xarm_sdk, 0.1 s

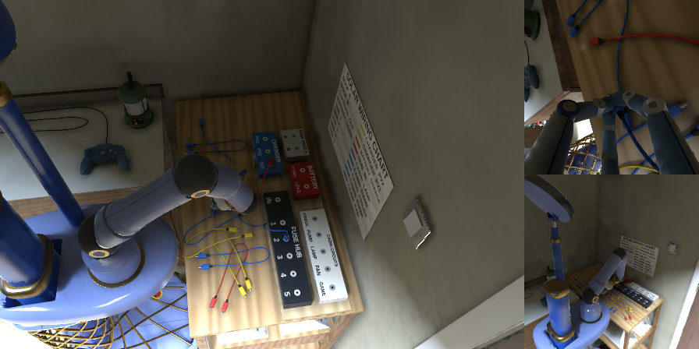R 366 239 840, -31 60 -73, 35 -65 -68, 2, tips 0 -5 142, 11 2 145, -11 2 145. Base. Camera 350 -536 2098, 12 55 -83, 99 -15 4
arm.set_servo_cartesian([366.5, 238.9, 839.6, -137.2, -0.4, 27.9])
arm.set_gripper_position(15)
arm.move_thumb(0.0, -4.9, 141.8)
arm.move_index(11.1, 1.8, 144.6)
arm.move_middle(-11.3, 2.0, 145.0)
base.move(0.0, 0.0, 0.0)

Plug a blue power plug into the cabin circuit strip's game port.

arm.set_servo_cartesian([367.9, 237.9, 843.2, -137.1, -0.4, 28.0])
arm.set_gripper_position(0)
arm.move_thumb(0.0, -0.9, 139.8)
arm.move_index(-10.9, -2.2, 132.6)
arm.move_middle(10.7, -3.0, 132.0)
base.move(0.1, 0.0, 0.0)
